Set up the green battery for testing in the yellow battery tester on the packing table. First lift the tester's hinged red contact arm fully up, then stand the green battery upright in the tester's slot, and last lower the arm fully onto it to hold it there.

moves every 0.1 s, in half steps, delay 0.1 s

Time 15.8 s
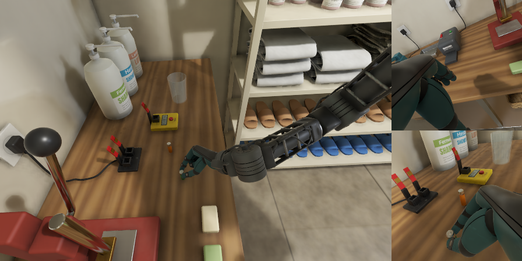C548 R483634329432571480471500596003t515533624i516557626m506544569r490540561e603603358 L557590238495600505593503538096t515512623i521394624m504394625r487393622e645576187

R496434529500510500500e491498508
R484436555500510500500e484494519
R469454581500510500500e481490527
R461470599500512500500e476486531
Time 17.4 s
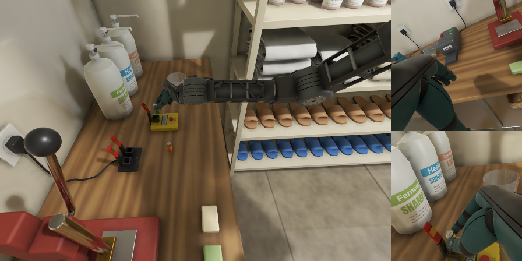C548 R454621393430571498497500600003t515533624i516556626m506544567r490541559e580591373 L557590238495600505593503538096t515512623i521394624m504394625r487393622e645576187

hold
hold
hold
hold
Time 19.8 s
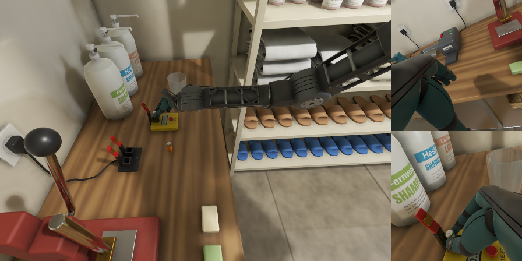C548 R453630394429570493497506600003t516533624i516556626m506544567r490542559e579592370 L557590238495600505593503538096t515512623i521394624m504394625r487393622e645576187

R500500500
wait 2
Rt500504499i501495499
Rt500501500i500499500
Rt500498500i500502500
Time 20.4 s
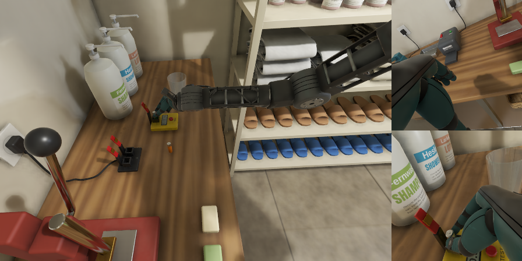C548 R453630394429570493497506600003t516532625i516557627m506544567r490542559e579592371 L557590238495600505593503538096t515512623i521394624m504394625r487393622e645576187

Rt500496500i499504500
Rt500492500i499511499m500500501r500500501
Rt500488500i499515499m500499503r500499504
Rt499494500i499511499m500500505r500499505
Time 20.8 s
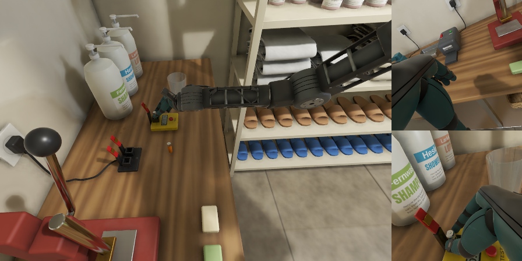C548 R453630394429570493497507600009t516528625i515560626m506544567r490542559e579592370 L557590238495600505593503538096t515512623i521394624m504394625r487393622e645576187

Rt499498500m500500505r500499505
Ri500501500m500500504
Ri500499500m500500502
R496492498500500497500t500501500m500500502r500500501
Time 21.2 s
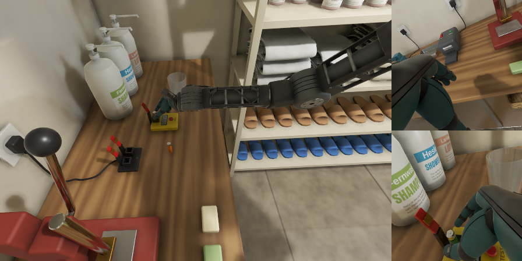C548 R453630394429570493497507600020t515522625i515572625m506543572r490541565e579592370 L557590238495600505593503538096t515512623i521394624m504394625r487393622e645576187

R486476496505500490500
R474462494509498482500i500499500
R461456491510498475500
R454456492509498474500
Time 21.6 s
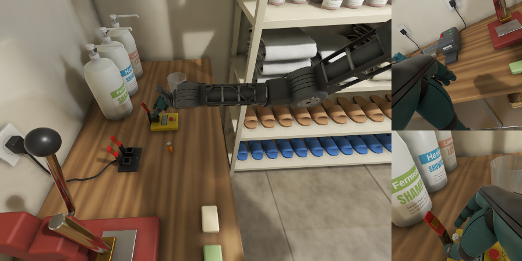C548 R451626393434575495497504600019t515523625i515571625m506543574r490541566e575590370 L557590238495600505593503538096t515512623i521394624m504394625r487393622e645576187

R447460493505500475500
R448466492502500477500
R459472483502500480500
R479480476501500486500
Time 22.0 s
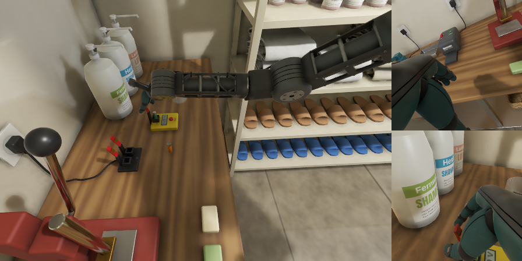C548 R441618391449586498496500600019t515523625i515571626m506543574r490541566e558580365 L557590238495600505593503538096t515512623i521394624m504394625r487393622e645576187

R509490477
R531498481500500497500
R545502491
R548502498498500501500
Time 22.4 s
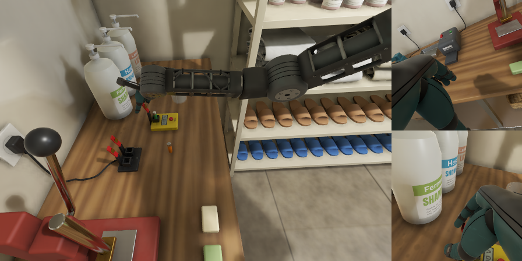C548 R441616387454589499496500600019t515523625i515571626m506543574r490541566e556578363 L557590238495600505593503538096t515512623i521394624m504394625r487393622e645576187

R552508503498500507500
R549518503499500511500e562536529
R541526502500500513500
R528528502499500514500
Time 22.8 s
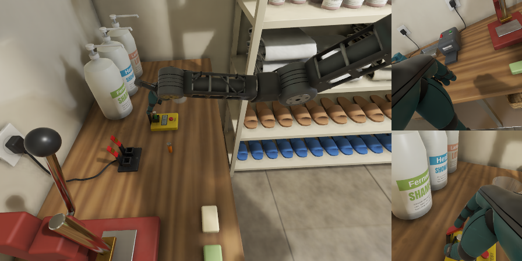C548 R453618387450586498496500600019t515523625i515571626m506543574r490541566e570588369 L557590238495600505593503538096t515512623i521394624m504394625r487393622e645576187

R518526500498500513500
R513522500499500508500
R506512500501500504500
R500504500
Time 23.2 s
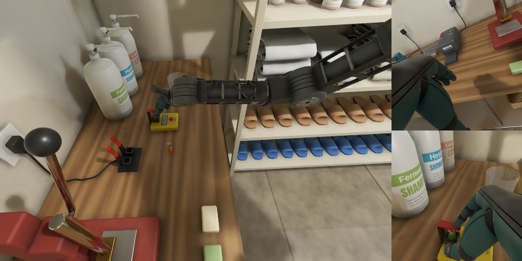C548 R456623387443582498496500600019t515523625i515571626m506543574r490541566e575590370 L557590238495600505593503538096t515512623i521394624m504394625r487393622e645576187

hold
hold
hold
R508480501500500503500t500489500i500511500
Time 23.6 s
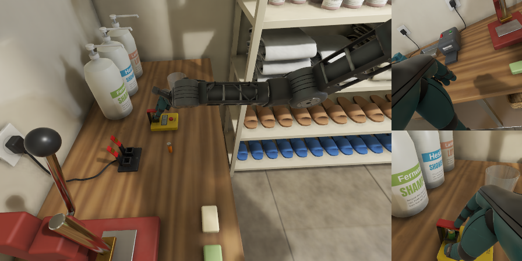C548 R456623387443582498496500600019t515523625i515571626m506543574r490541566e576591370 L557590238495600505593503538096t515512623i521394624m504394625r487393622e645576187

R518460503499500508500t500477500i500523500
R541450507499500511500t500467499i500532499
R564450514499500514500t500474498i500525498
R581452518500500516500e587516531
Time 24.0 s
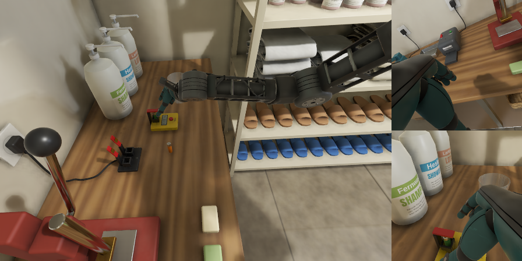C548 R464613388437577497496500600065t515493624i515602625m506543574r490541566e585593373 L557590238495600505593503538096t515512623i521394624m504394625r487393622e645576187

R584458518500500516500e590512528
R568468515500500513500e575508517
R547478509499500508500e552506508
R522488505e527502504
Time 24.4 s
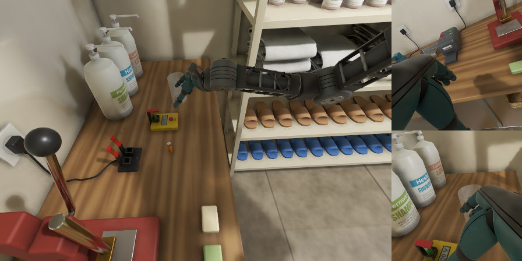C548 R477606391430572497496500600071t515488623i515605624m506543574r490541566e599595377 L557590238495600505593503538096t515512623i521394624m504394625r487393622e645576187

Re507500502
hold
R500502500
hold
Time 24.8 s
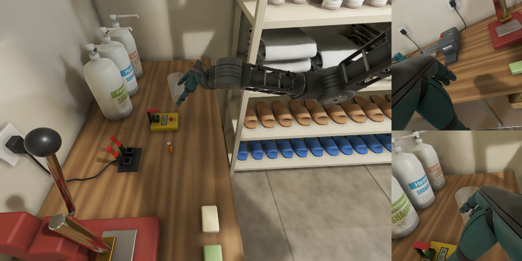C548 R479605391430571497496500600071t515488623i515605624m506543574r490541566e602595378 L557590238495600505593503538096t515512623i521394624m504394625r487393622e645576187

hold
hold
hold
hold
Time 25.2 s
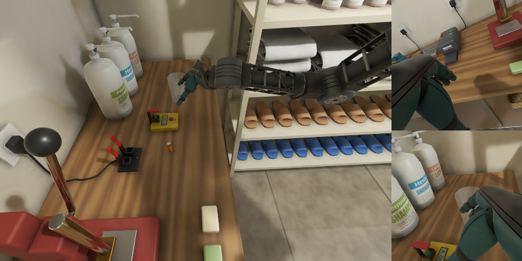C548 R479606391430571497496500600071t515488623i515605624m506543574r490541566e602595378 L557590238495600505593503538096t515512623i521394624m504394625r487393622e645576187

hold
hold
hold
hold
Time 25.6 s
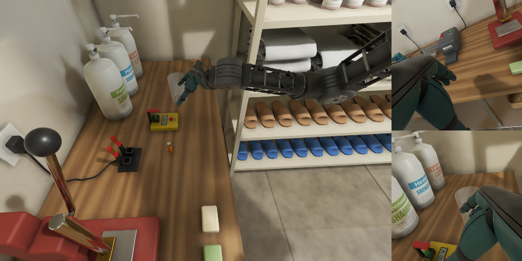C548 R479606391430571497496500600071t515488623i515605624m506543574r490541566e602595378 L557590238495600505593503538096t515512623i521394624m504394625r487393622e645576187

done
